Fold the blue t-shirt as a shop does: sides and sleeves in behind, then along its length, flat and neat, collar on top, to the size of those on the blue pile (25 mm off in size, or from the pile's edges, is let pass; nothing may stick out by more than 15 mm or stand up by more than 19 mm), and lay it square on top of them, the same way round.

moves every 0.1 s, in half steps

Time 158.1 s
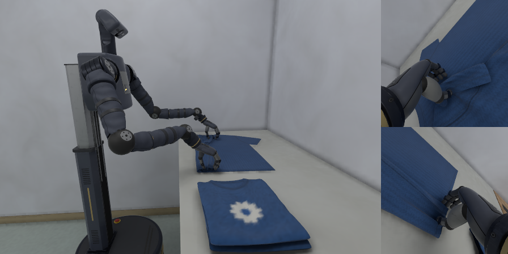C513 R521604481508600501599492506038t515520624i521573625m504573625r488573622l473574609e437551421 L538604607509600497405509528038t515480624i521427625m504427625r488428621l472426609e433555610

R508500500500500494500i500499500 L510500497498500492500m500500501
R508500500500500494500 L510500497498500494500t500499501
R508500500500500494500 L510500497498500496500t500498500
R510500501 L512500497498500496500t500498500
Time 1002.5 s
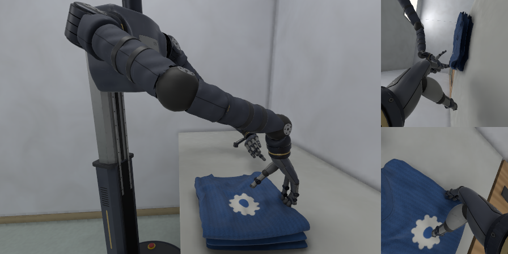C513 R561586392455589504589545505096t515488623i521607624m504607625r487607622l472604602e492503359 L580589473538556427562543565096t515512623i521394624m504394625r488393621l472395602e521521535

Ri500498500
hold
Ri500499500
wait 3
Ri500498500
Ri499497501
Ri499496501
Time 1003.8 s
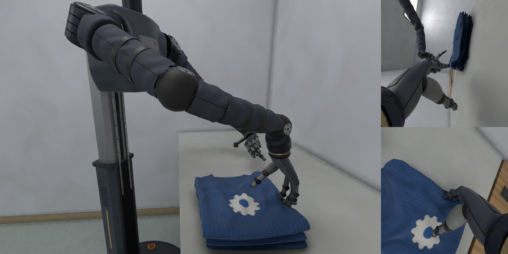C513 R561586392455589504589545505096t515488623i520598626m504607625r487607622l472604602e492503359 L580589473538556427562543565096t515512623i521394624m504394625r488393621l472395602e521521535

Ri500497501
hold
Rm500500499
hold
Rm499501500
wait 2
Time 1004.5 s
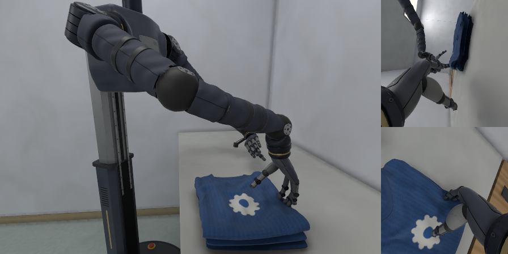C513 R561586392455589504589545505096t515488623i521596626m504606625r487607622l472604602e492503359 L580589473538556427562543565096t515512623i521394624m504394625r488393621l472395602e521521535

Ri501500500
hold
Ri501501500
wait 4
Ri499500500
hold
Ri499501499
hold
Ri500505499
Ri501506499
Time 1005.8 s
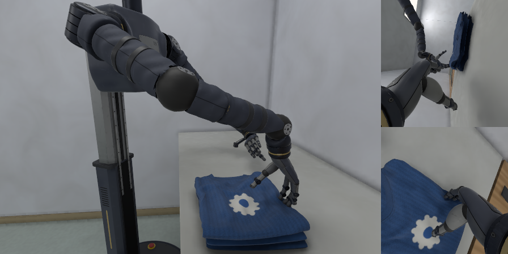C513 R561586392455589504589545505096t515488623i520598626m504606625r487607622l472604602e492503359 L580589473538556427562543565096t515512623i521394624m504394625r488393621l472395602e521521535

Ri501506499
hold
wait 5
R500502500
R500504500
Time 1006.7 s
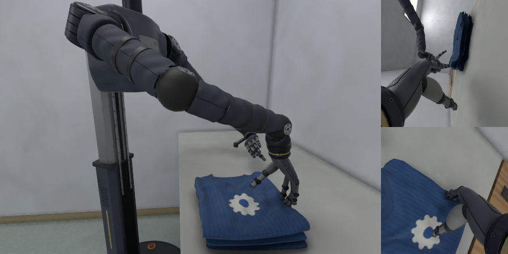C513 R561586392455589504589545505096t515488623i521605624m504606625r487607622l472604602e492503359 L580589473538556427562543565096t515512623i521394624m504394625r488393621l472395602e521521535

R500506500
R498506501
R498506501
hold
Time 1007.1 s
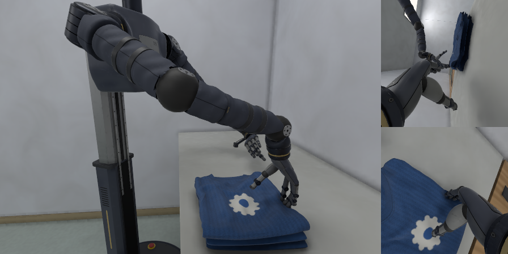C513 R561587393455589504589545505096t515488623i521605624m504606625r487607622l472604602e492503360 L580589473538556427562543565096t515512623i521394624m504394625r488393621l472395602e521521535

R499504498
Ri500501499
hold
Rm501501500
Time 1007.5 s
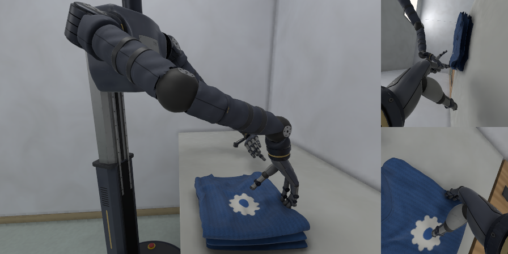C513 R561587392455589504589545505096t515488623i521605624m504606625r487607622l472604602e492504360 L580589473538556427562543565096t515512623i521394624m504394625r488393621l472395602e521521535

Ri500501500
R498500501
R498496501
R500490500i500499500
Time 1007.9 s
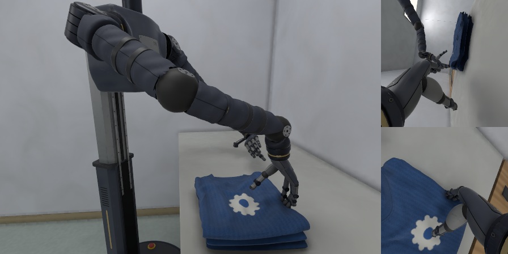C513 R561587392455589504589545505096t515488623i521607624m504606625r487607622l472604602e492503359 L580589473538556427562543565096t515512623i521394624m504394625r488393621l472395602e521521535

R500484500
R501480502
R503478501m499500500
R504478499
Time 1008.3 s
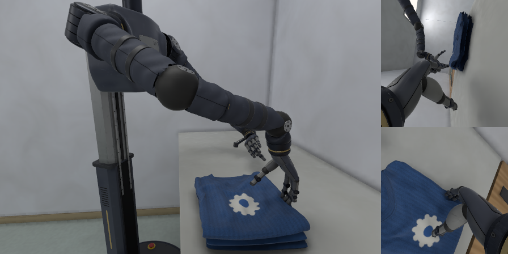C513 R561583393455589504589545505096t515488623i521606624m504607625r487607622l472604602e492502358 L580589473538556427562543565096t515512623i521394624m504394625r488393621l472395602e521521535

R506478500
R509478501
R513480501
R517482500
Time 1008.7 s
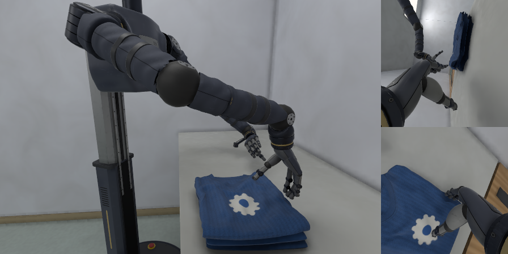C513 R563579393455589504589545505096t515488623i521606624m504607625r487607622l472604602e493500358 L580589473538556427562543565096t515512623i521394624m504394625r488393621l472395602e521521535

R520484501
R518486502
R516490502
R513492501
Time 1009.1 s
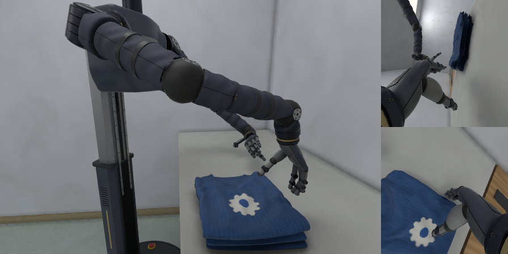C513 R567576393454589504589545505096t515488623i521606624m504607625r487607622l472604602e496498360 L580589473538556427562543565096t515512623i521394624m504394625r488393621l472395602e521521535

R509494501
hold
hold
hold
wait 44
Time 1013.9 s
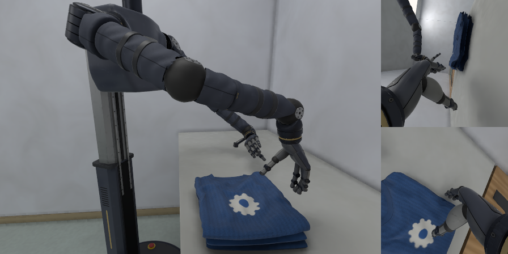C513 R568575393455589504589545505096t515488623i521606624m504607625r487607622l472604602e496498361 L580589473538556427562543565096t515512623i521394624m504394625r488393621l472395602e521521535

R494500496
R488502492e494494483
R482504488
R480504488
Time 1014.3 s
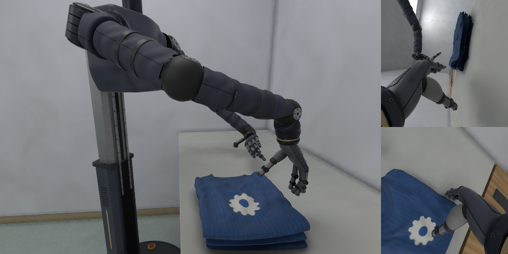C513 R565576391455589504589545505096t515488623i521606624m504607625r487607622l472604602e495497358 L580589473538556427562543565096t515512623i521394624m504394625r488393621l472395602e521521535

R478506487
R479508489
R477512492
R478514493
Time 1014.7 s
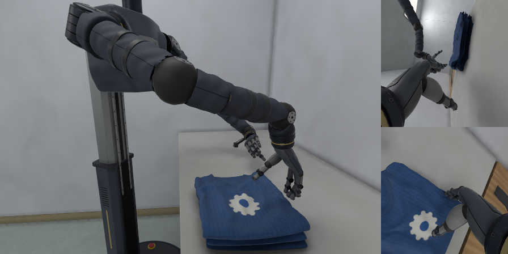C513 R561577389455589504589545505096t515488623i521606624m504607625r487607622l472604602e492499354 L580589473538556427562543565096t515512623i521394624m504394625r488393621l472395602e521521535

R477516496
R478518498
R482522498
R489522498
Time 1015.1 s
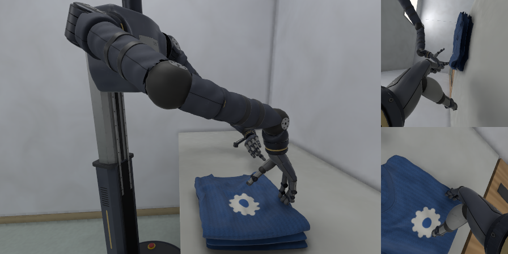C513 R556582388455589504589545505096t515488623i521606624m504607625r487607622l472604602e489501352 L580589473538556427562543565096t515512623i521394624m504394625r488393621l472395602e521521535

R496522500
R500522500
R501518502
R502514499
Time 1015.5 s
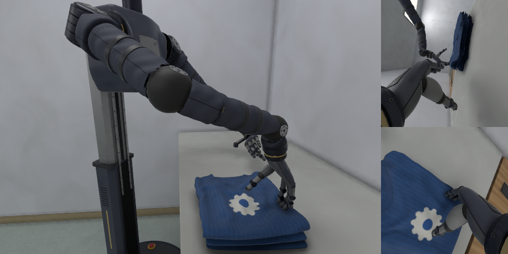C513 R556586389454589504589545505096t515488623i521606624m504607625r487607622l472604602e488503353 L580589473538556427562543565096t515512623i521394624m504394625r488393621l472395602e521521535

R502510499
R503504501
hold
R504500500
